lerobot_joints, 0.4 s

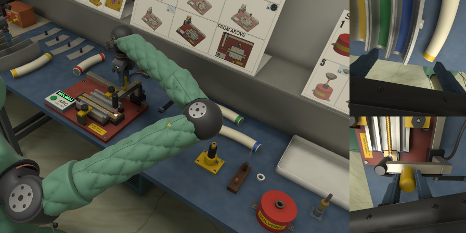R joints 123 36 -100 113 -62 89 -34, 633 -57 203, 0 0 -100, 95 31 0, 28. L joints -54 86 81 114 99 -116 22, 507 652 167, 0 0 -100, 0 -100 0, 110. Torso joints 472. Camera -112 -808 992, 62 40 -68, 60 -79 8
{"right_j1.pos": 122.7, "right_j2.pos": 36.4, "right_j3.pos": -99.7, "right_j4.pos": 113.1, "right_j5.pos": -62.3, "right_j6.pos": 89.0, "right_j7.pos": -33.7, "right_grip.pos": 25, "left_j1.pos": -53.9, "left_j2.pos": 86.1, "left_j3.pos": 81.4, "left_j4.pos": 114.1, "left_j5.pos": 99.4, "left_j6.pos": -115.7, "left_j7.pos": 22.4, "left_grip.pos": 100, "t1.pos": 472.3}

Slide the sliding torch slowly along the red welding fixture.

{"right_j1.pos": 122.7, "right_j2.pos": 36.5, "right_j3.pos": -99.8, "right_j4.pos": 113.1, "right_j5.pos": -62.4, "right_j6.pos": 89.3, "right_j7.pos": -33.9, "right_grip.pos": 20, "left_j1.pos": -53.9, "left_j2.pos": 86.1, "left_j3.pos": 81.4, "left_j4.pos": 114.1, "left_j5.pos": 99.4, "left_j6.pos": -115.7, "left_j7.pos": 22.5, "left_grip.pos": 100, "t1.pos": 472.3}
